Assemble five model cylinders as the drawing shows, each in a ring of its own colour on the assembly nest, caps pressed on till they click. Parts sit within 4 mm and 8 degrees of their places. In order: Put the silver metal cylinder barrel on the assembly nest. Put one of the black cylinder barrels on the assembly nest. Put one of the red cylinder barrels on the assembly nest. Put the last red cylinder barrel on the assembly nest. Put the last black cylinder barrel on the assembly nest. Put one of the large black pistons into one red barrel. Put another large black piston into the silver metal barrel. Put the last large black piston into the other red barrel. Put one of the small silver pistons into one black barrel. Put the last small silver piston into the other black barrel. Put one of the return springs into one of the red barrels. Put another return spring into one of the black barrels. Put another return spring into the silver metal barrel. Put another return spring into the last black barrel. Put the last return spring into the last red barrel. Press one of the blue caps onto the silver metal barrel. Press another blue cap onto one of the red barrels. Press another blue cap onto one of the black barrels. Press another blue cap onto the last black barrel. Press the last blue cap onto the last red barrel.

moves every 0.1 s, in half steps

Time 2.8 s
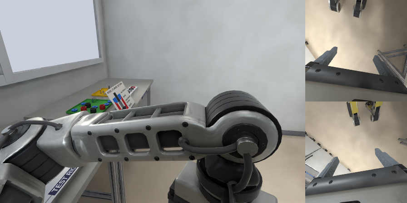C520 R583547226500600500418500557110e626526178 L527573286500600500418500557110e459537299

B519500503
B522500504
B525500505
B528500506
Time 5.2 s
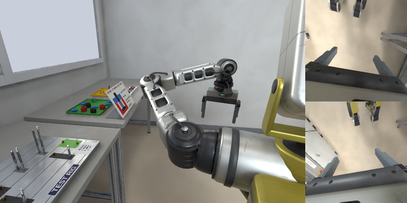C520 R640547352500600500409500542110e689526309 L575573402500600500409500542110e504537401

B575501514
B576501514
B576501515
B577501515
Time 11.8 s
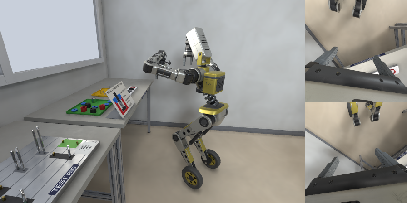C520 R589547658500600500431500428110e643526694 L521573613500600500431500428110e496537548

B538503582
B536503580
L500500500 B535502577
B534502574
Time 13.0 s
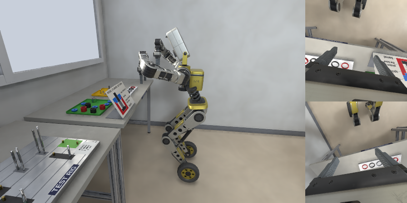C520 R515547647500600500482500402110e540526706 L484573572500600500482500402110e499537504

R501500502 B512500526
B509500519
B506500513
R503500501
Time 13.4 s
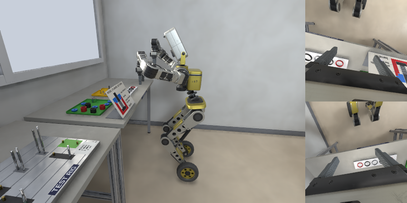C520 R508547644500600500488500401110e529526704 L481573567500600500488500401110e500537500

hold
hold
hold
L498500501
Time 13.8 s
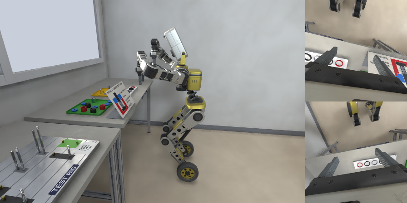C520 R508548644500600500488500401110e529526704 L481573567500600500488500401110e501537500

hold
hold
L495498489499500503500
L489496476502502506500
L480492461502502511500
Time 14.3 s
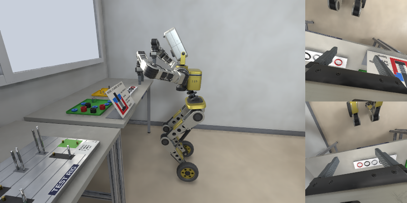C520 R508548644500600500488500401110e529526704 L480572564498600500488500401110e502538498

L475490450502502515500
L469488437503504519500
L464486426504504521500
L461484420504504521500
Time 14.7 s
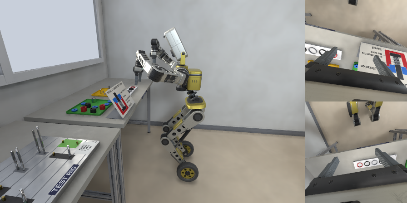C520 R508547644500600500488500401110e529526704 L474570551485599503485501401110e510541488

L460484419502504522500
L461484420503504524500
L461486425502504522500
L465488430503502519500
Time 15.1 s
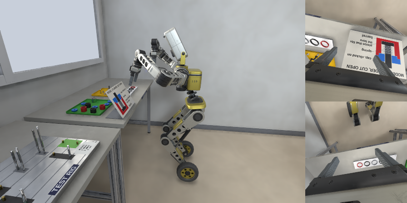C520 R508547644500600500488500401110e529526704 L465566534469595506482501402110e521546478

L468488439502502518500
L474490448502502515500
L479492459501502513500
L485494469501502509500
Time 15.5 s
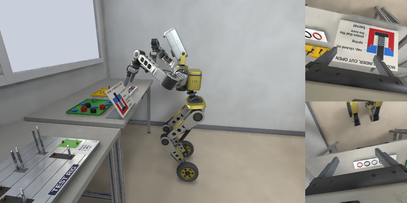C520 R508547644500600500488500401110e529526704 L460564522458590509480500402110e529549474

L489494479502502506500
L494496487
hold
L500500500
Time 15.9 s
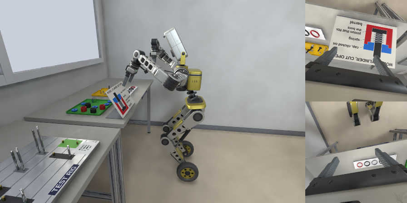C520 R508548644500600500488500401110e529526704 L458563519456589510479500402110e531550473

hold
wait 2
R500496500 L500496500e504490500
R500484500e500484500 L500486500e504480500
R500470500e500468500 L500468500e502468499
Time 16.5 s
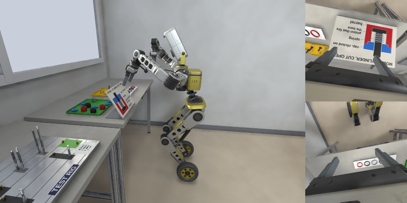C520 R508546644500600500488500401110e529525704 L458562519456589510479500402110e531548473

R500456500e500458500 L500456500e498458501
R500450500e499456498 L500450500e497456502
R500450500e499454498 L500452500e498456501
R500456500e500456500 L500456500e500456500
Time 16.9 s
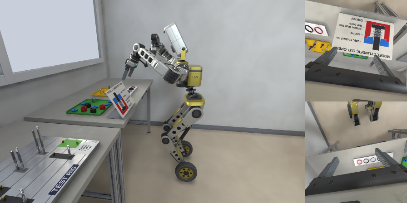C520 R508536644500600500488500401110e529515704 L458552519456589510479500402110e530538473

R500458500e500458500 L500456500e500456500
R500458500e500458500 L500456500e500458500
R500458500e500458500 L500458500e500458500
R500462500e501460502 L500462500e502460499
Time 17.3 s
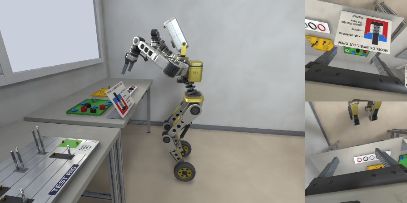C520 R508526644500600500488500401110e529506704 L458542519456589510479500402110e530529473

R500472500e502464503 L500472500e505464497
R500486500 L500486500
R500496500
hold
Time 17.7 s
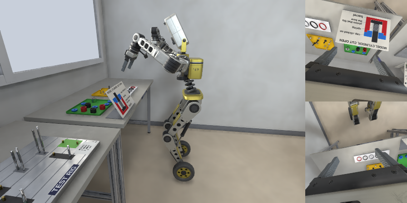C520 R508523644500600500488500401110e529501704 L458539519456589510479500402110e531524473

hold
hold
hold
B505500500
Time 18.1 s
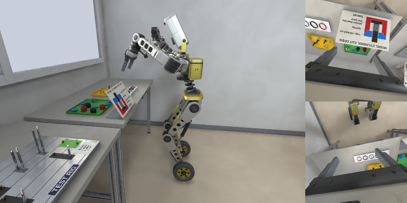C520 R508523644500600500488500401110e529501704 L458538519456589510479500402110e531524473

B515500499
B529500499
B541500499
B551500499
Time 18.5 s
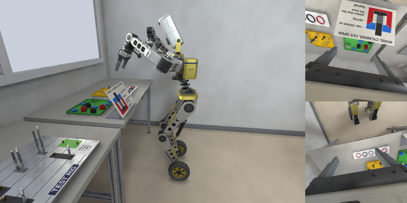C520 R495523646500600500488500401110e519501706 L445538521456589510479500402110e520524474

B558500498
B562500498
B563500498
B562500498
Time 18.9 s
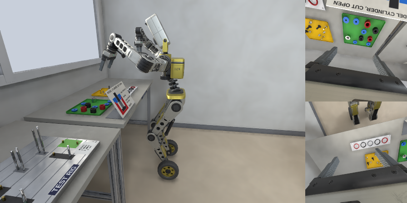C520 R468523650500600500487500401110e493501709 L417538525456589510479500402110e493524478

B558500498
B552500499
B542500499
B531500499
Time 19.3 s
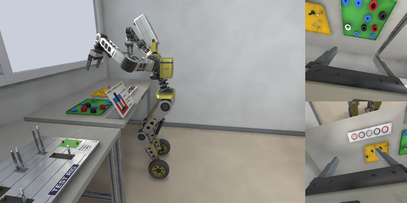C520 R447523653500600500487500401110e471501712 L396539528456589510478500402110e470524481

B518500499
hold
hold
R493506497500500500497 L502510503499498498500 B500500500
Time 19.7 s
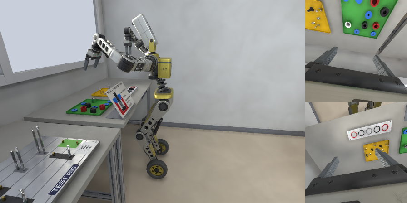C520 R445523653500600500487500401110e467501713 L393538529456589510478500402110e465524482

R477514498500500500491e499498498 L497524507500498496493
R460524497500498500500e502490496 L491538513499496491500
R456528495500498500491e503486493 L494546516500494488493
R445534492500498500500e497486488 L493558519499492487500
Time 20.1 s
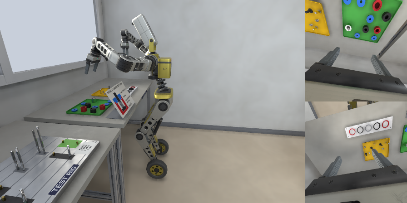C520 R436528652501600500488500401092e466500712 L392547532462592508482501402096e463525483

R431542492500496500490e485494484 L490568521499492487493
R425546491 L489572524499492484500
R428548491499498503490 L490574525498492482493
R426548493499496503500 L488576526498490482500
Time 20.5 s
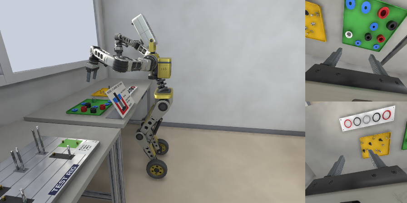C520 R421538650500600500490500400072e461501708 L389563537473596505488502401082e456526486

R426546493500496500491 L488576526499490484493
R426546493 L490576525499490484500
R426548493499498503491e466518469 L490576525499492484493
R425546491499496503500 L490574525496492483500
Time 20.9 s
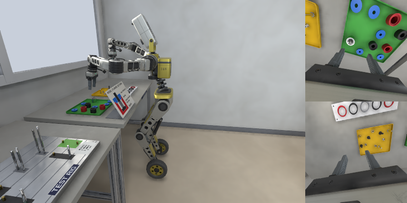C520 R404548648500600500493500400054e453506702 L387580542485599502496502400068e448530491

R430544490501496502493 L490568525498492485495
R437540491 L491560523499492487500
R444534493498498501495 L493552519500492488497e473510524
R454528494498498501500 L494544516499494491500
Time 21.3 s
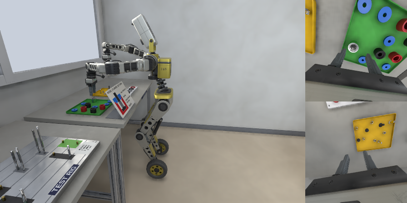C520 R391556646500600500495500400042e446510694 L385593547495600501502501400060e441533497

R465524497 L494536513500496493500
R473518496501498502500 L498528511500498493500
R480512499 L498520508500498496500
R490506499 L499510503499498498500
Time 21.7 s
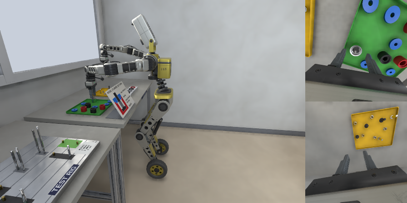C520 R386560646500600500496500400042e443513689 L384598549500600500504500400060e438536501

R497502499500500500503 L500504500500500500503
L500500500500500500500
R500500500500500500495 L500500500500500500495
hold
